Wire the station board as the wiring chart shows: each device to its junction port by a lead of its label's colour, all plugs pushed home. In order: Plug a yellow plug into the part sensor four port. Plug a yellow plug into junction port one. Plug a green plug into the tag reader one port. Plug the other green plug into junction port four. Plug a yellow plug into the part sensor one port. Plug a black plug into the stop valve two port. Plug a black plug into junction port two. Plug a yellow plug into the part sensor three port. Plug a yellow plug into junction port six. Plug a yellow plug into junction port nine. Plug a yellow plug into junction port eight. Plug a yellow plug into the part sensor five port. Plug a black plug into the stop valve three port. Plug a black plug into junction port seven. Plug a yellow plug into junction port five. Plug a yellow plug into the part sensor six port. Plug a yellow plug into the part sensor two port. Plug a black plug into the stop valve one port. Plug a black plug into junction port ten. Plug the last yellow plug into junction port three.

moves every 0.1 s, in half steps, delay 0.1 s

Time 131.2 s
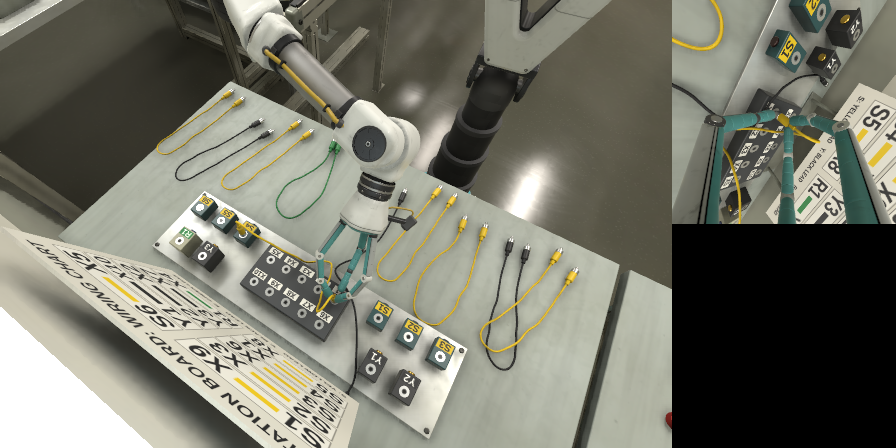C563 R494653293470573438461432438022t500478699i508512699m492513699e456570396

hold
hold
hold
hold
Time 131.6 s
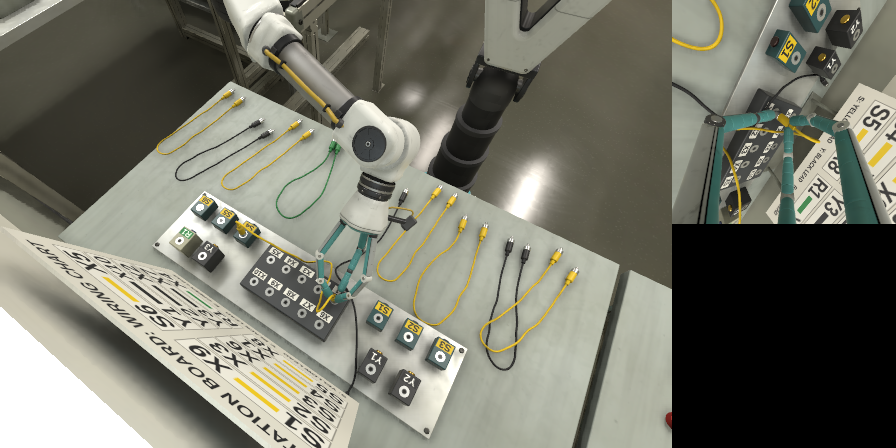C563 R494653293470573438461432438022t500478699i508512699m492513699e456570396

hold
hold
hold
hold
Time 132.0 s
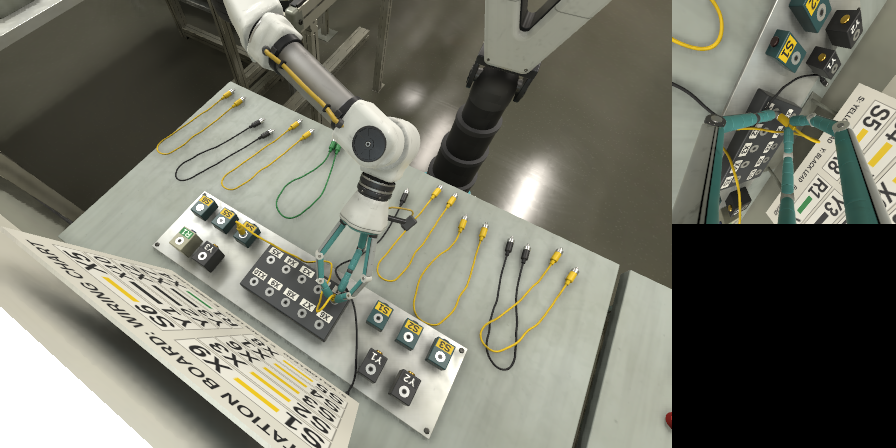C563 R494653293470573438461432438022t500478699i508512699m492513699e456570396

hold
hold
hold
hold
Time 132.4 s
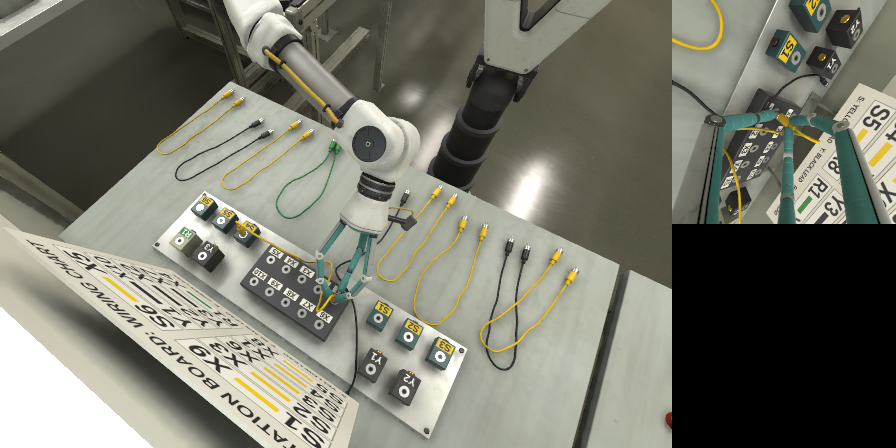C563 R494653293470573438461432438022t500478699i508512699m492513699e456570396

hold
hold
hold
hold
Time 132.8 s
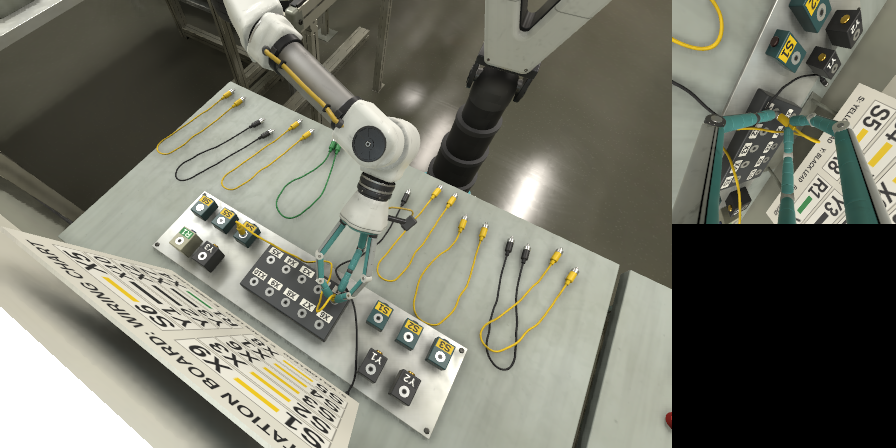C563 R494653293470573438461432438022t500478699i508512699m492513699e456570396

hold
hold
hold
hold
